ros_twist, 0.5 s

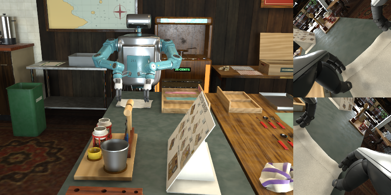R 641 -85 54, -9 -1 -100, 99 6 -9, 36, tips 15 21 124, 21 72 126, 4 72 126. L 644 106 54, -10 1 -100, -99 4 10, 36, tips 15 -22 124, 21 -73 126, 4 -72 125. Base. Camera 2446 219 601, -96 -6 -28, -7 100 1

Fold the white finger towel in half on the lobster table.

right_twist: {linear: {x: -0.003, y: 0.001, z: 0.000}, angular: {x: 0.01, y: 0.01, z: 0.00}}
right_gripper: {position: 0.036}
right_thumb: {thumb_x: 0.000, thumb_y: 0.000, thumb_z: 0.000}
right_index: {index_x: 0.000, index_y: 0.000, index_z: 0.000}
right_middle: {middle_x: 0.000, middle_y: 0.000, middle_z: 0.000}
left_twist: {linear: {x: -0.004, y: -0.002, z: 0.000}, angular: {x: 0.00, y: 0.01, z: 0.00}}
left_gripper: {position: 0.036}
left_thumb: {thumb_x: 0.000, thumb_y: 0.000, thumb_z: 0.000}
left_index: {index_x: 0.000, index_y: 0.000, index_z: 0.000}
left_middle: {middle_x: 0.000, middle_y: 0.000, middle_z: 0.000}
cmd_vel: {linear: {x: 0.000, y: 0.000}, angular: {z: 0.000}}
